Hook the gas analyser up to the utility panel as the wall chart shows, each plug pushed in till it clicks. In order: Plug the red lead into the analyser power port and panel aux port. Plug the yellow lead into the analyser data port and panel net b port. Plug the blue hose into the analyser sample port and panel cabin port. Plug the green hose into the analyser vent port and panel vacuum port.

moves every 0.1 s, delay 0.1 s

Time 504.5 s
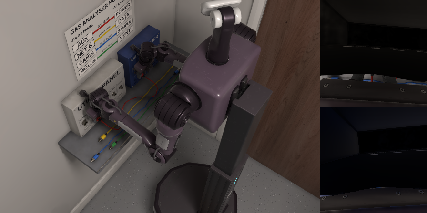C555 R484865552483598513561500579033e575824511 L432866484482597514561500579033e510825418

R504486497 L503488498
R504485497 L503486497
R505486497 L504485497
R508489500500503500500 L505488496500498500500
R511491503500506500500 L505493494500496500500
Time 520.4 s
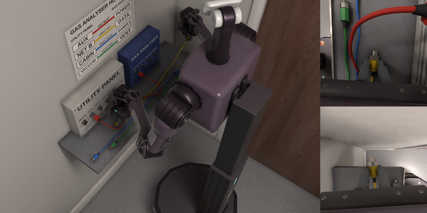C555 R551867622512597520585500447017e588819531 L454888489484597481424500565018e498822420

R491494487500496500500 L498486499501502500500
R490493483501495500500 L499484499500503500500
R489493481500493500500 L498483500500504500500
R489493481500493500500 L498485500500505500500
R488493483500492500500 L499487501500506500500
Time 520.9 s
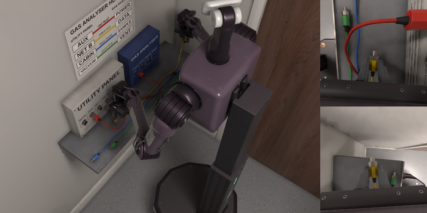C555 R546865615511597522589500455017e589821527 L453881490483597483428500569018e495822418

R487495482500492500500 L500488501500508500500
R487497482500492500500 L500488501500510500500
R488497483500491500500 L499489501500511500500
R489497482500491500500 L499490501500512500500
R490498482500491500500 L500491501500513500500
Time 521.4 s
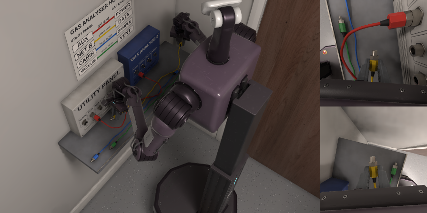C555 R539863607507597523595500470017e589822522 L453874491480597486440500580018e493821416

R490499483500490500500 L500492501500513500500
R490500483500489500500 L500492501500513500500
R490501483500489500500 L500493501501512500500
R490500483500489500500 L500494500501512500500
R491500484500489500500 L500495500500512500500
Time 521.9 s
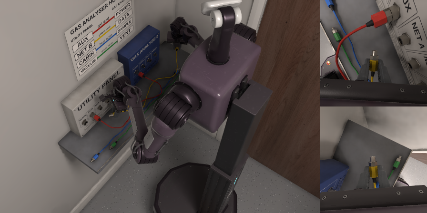C555 R533863598503597524599500490017e590824517 L452870492477597491462499592018e494821413

R490500485500488501500 L500496501500512500500
R490500486500488501500 L500496502500512500500
R490500487500488500500 L501496502500512500500
R490499486500488500500 L502497502500512500500
R490498486500488500500 L502497503500513500500
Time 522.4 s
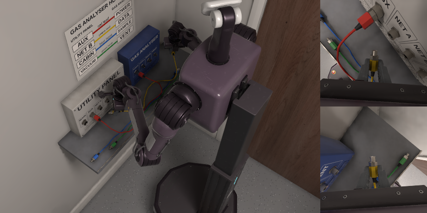C555 R526863590496597524599500515017e590825511 L452868494476597497487500599018e496822411

R490498486500488500500 L501496503500513500500
R490499485500488500500 L501496503500513500500
R490500485500487500500 L502497503500513500500
R490500486500487500500 L503498503501513500500
R489501487500487500500 L502498503501512500500
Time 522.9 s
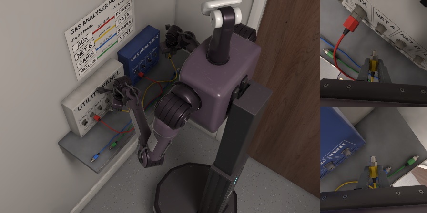C555 R521863583491597523593500536017e588825508 L453867496476597502510500599018e499823411

R489502487500487500500 L502498504500512500500
R489502487500488500500 L501498504500513501500
R490501487500488500500 L500498503500513500500
R490501487500487501500 L500498503500512500500
R490500488500487501500e490499499 L500499504500511500500
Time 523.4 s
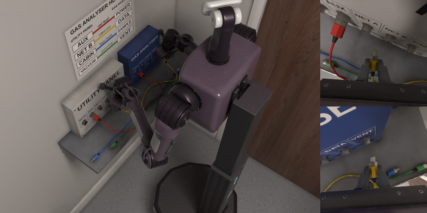C555 R513864576485597520580500560017e586825505 L453866498478597509537500593018e504824412

R490501489500488500500 L498500504500511500500
R490501492500490500500 L497500505500511500500
R489501495500491500500 L497500505500509500500
R489501498500492500500 L498500505500507500500
R490501499500494500500 L499500504500506500500
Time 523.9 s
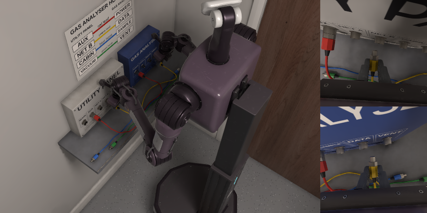C555 R508865572482597517567500574017e583825506 L452866501480597513553500585018e506824414

R492500498500496500500 L499499503501505501500
R495500498500497500500 L499499501501503501500
hold
R499499499 L500500499
hold
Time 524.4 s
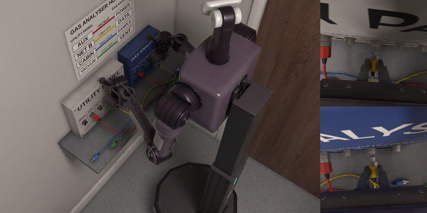C555 R504866572481597515561500579017e580824508 L452866503480597515559500580018e507824416

hold
hold
hold
L500499499499501499500
R500500499500499500500
L499499500
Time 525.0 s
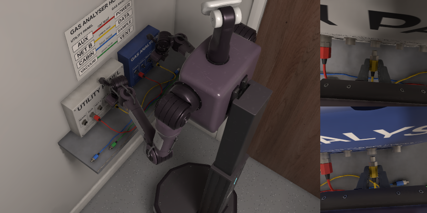C555 R504866572481597515561500579017e580824508 L451866503481597515560500580018e507824417

R499500500 L499499501500501500500
R499501500 L499499501
L499499500
R500500500500500499500
hold
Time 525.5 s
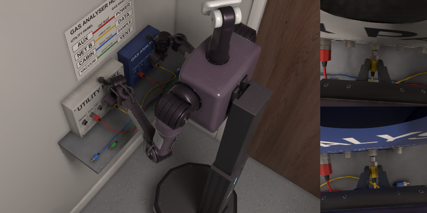C555 R503867572481597514560500580017e579824509 L450866504481597514561500579018e506824418

R501499499500500500500
hold
hold
R500499499 L500499500
R500499500 L499500500
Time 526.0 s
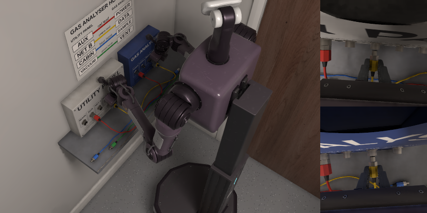C555 R503867572481597514560500580017e579824509 L450866504481597514561500579018e506824418

L499500500
R500498500 L499500500
R499498500
R498499501 L499499500
R498499502 L498500501
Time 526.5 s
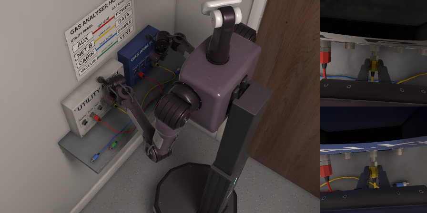C555 R502866573481597514560500580017e579824509 L450867504481597514561500579018e506824418

R498499502 L498500502500500501500
R498500502 L497500502
R497500503 L496500502
R497500503
R497500503500500501500 L497500502
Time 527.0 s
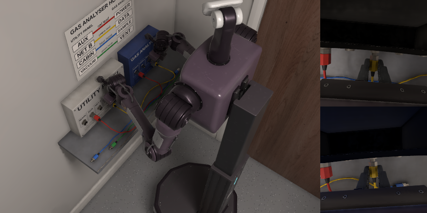C555 R502866573481597514560500580017e578824511 L449867505481597514561500579018e505824420

R496500503 L496500502
R496500503501501501500 L495500502501500501500
R495500504 L495500503
R495500504 L494501504
R494500505 L493501504
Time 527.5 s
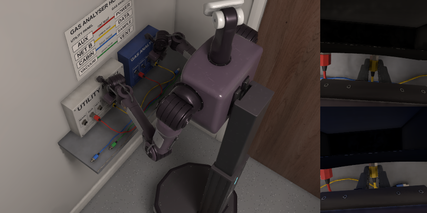C555 R501866574481597514560500580017e577824512 L449867505481597514561500579018e505824421

R493500505501500502500 L493501504
R494500505 L493500504501500501500
R495500505 L494500504
R494500505 L493500504
R493500506 L492500504501500502500
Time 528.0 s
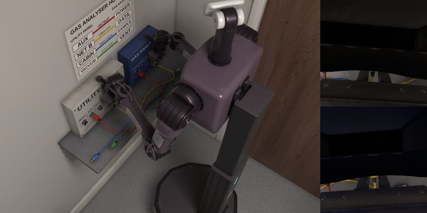C555 R500866574481597514560500580017e577823512 L448867506481597514561500579018e504823421

hold
hold
R494500505 L493500503
R496501504 L494500502501499501500
R497501504 L495500502
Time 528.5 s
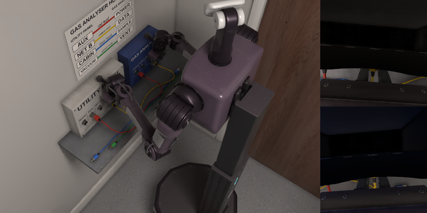C555 R500866574480597514560500580017e577824512 L448867506480597515561501579018e504823421

R498501503 L496500501501500500500
R500500501500501500500 L498500501
R501500500 L499500500
R502500499 L500500499500500500500
R504500498 L501500499
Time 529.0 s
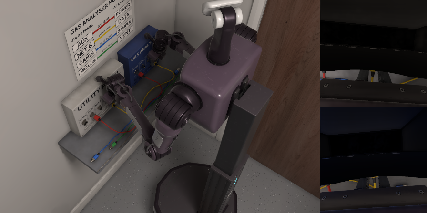C555 R500866574480597514560501580017e577824511 L448867506481597515561500579018e505824421

hold
R504499498500500499500
hold
hold
R504499498500500499514 L501500499500500500514
R504499497500500499512 L501500499500500500512
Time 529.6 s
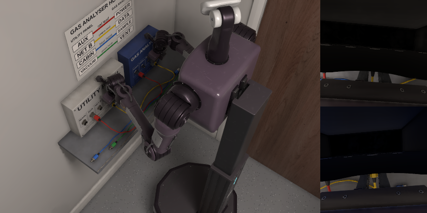C555 R500866574480597514560500580017e578824511 L448867506481597515561500579018e505824420

hold
R503499498
L501500499
hold
hold
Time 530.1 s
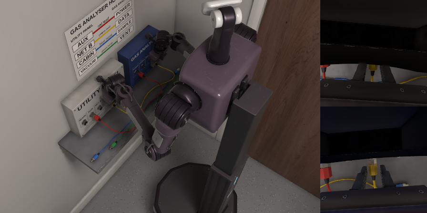C555 R502866574481597514560500580029e578824510 L448867506481597515561500579030e505824420

hold
hold
hold
R501497499 L502497498
R501495499 L502494498
R502491498 L502490498
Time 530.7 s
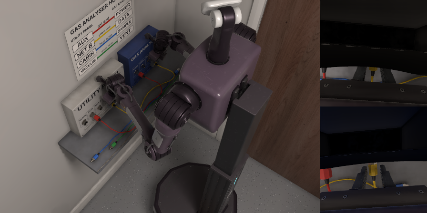C555 R501866574481597514560500580029e578824510 L448866505481597515561500579030e505824420

R502487497 L503486498
R503485496 L505484497
R505484497 L506486495500499500500
R507488497500502500500 L504489491500496500500
R508492498500505500500 L501491486500494500500
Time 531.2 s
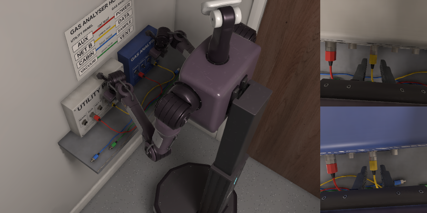C555 R503860573481597514560500580029e575824506 L450859504481597515560500580030e505824419

R510494500500508500500 L499492482500491500500
R511495502500511500500 L497493478500487500500
R512496504500514500500 L495495476500485500500
R513497505500516500500 L493497475500484500500
R514498505501517500500 L493497477500483500500
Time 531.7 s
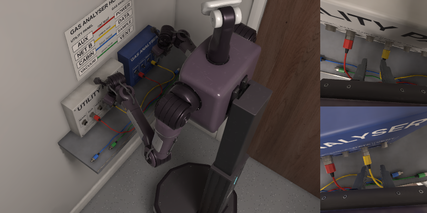C555 R508856574484597517573500568029e577824504 L448856494478597511543500590030e505824412

R515498504501517500500 L494498478499484500500
R514498503500517501500 L495499479499485500500
R512498502500516501500 L495500480500486500500
R510500502500515500500 L495501480500487500500
R510501503500514500500 L495501480500487500500
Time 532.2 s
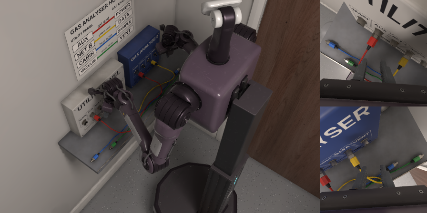C555 R515856576489597522591501541029e585825506 L444855482476597503514500599030e502823405

R510501503500514500500 L493501481500486500500
R511501503500514500500 L493500482500486500500
R511503502500515500500 L493501482500486500500
R511505502500515500495 L494502481500486500494
R511505502500515500500 L494503481499487500500
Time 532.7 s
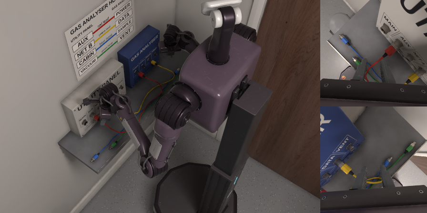C555 R521857577496597524599501513029e590825508 L440856472476597497487500599030e501822400

R511505502500515500500 L494502481500487501500
R510505502500514500505 L494502482500486501504
R509505501500514500500 L495503483500486500500
R508505501500514500500 L496505483500487500500
R507505499500514500500 L497505483500487500500
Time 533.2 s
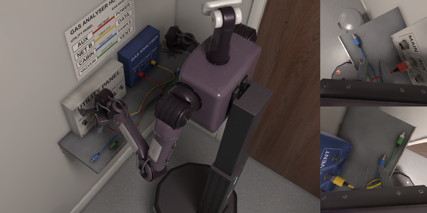C555 R527860579504597524598500482024e595824512 L436858461478597490459500591024e500821396

R507506498500513500500 L497504483500487500500
R506507497500513500500 L497505485500487500500
R505508497500513500500 L498508485500487500500
R505510497500513500500 L498511485500486500500
R505513496500513500500 L498515486499485500500
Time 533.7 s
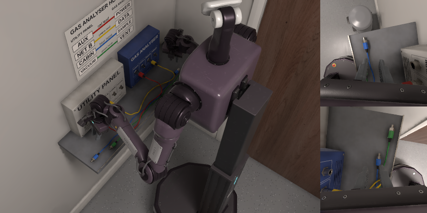C555 R529864578510597522591500459024e597823513 L434861454481597486439500579024e500821394

R504516496500512500500 L499518486499486500500
R503517497500510500500 L499519487500489501500
R503518498500508500500 L500520489500491501500
R503518499500505500500 L500520491500494500500
R502518499 L499519493
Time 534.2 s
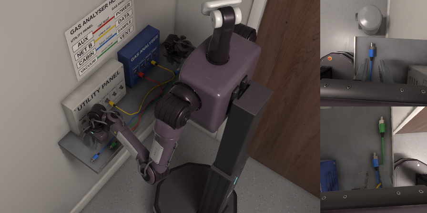C555 R531874576515597519580500441024e598823515 L432872447485597481422500562024e502821394

R502516500 L499518495
R502514501 L499517496
R502512501 L499514497
R502510500 L500511499
R501506500 L500507498
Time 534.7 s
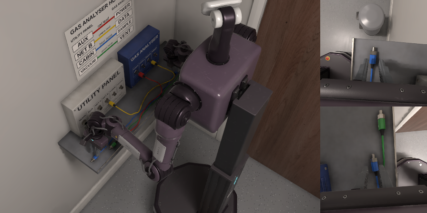C555 R532882576515597519580500440024e599823515 L431882444485597480421500561024e506823397

R501503500 L500504498
R500501499 L501502499
hold
hold
R501499500
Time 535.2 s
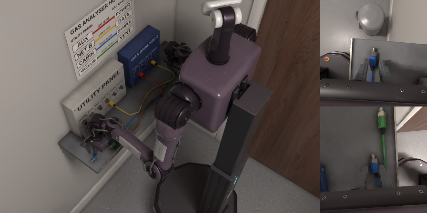C555 R532885577515597519580500440024e598823515 L431884444485597480421500561024e507823398

hold
hold
hold
R501500500
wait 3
R501500499 L501501499
R502501499 L501502499
R503502499500499500500 L501504499
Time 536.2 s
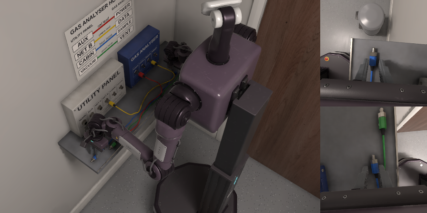C555 R532885577515597519580500440024e599823515 L431885444485597480421500561024e507823399

R503504499500498500500 L501506498
R502505499500498500500 L500506498501499500500
R502505499500498500500 L500505498
R502505500500498500500 L500505499
R502504500 L500504499
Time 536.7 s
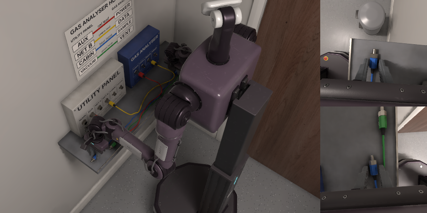C555 R533887577514597519581500442024e599823515 L431888443486597481420500560024e508823400

R501503499501499501500 L500503499
hold
R502503499500499500500
R502503500500500500476 L500500500500500500477
hold
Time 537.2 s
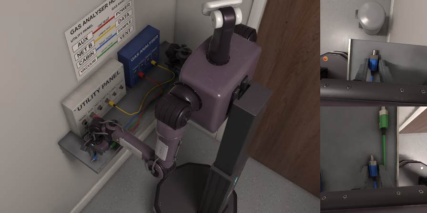C555 R533888577513597520583500444024e600823515 L431889443486597481420500560024e509824401

R502503499500500500500
hold
hold
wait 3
R500503500500500500515
R500503500500500500505
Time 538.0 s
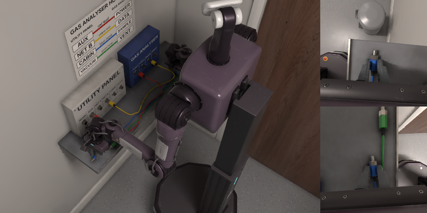C555 R533888576514597520583500444016e600823515 L430889443486597481420500560016e509824401

R500503500500500501500
hold
hold
hold
R502503499
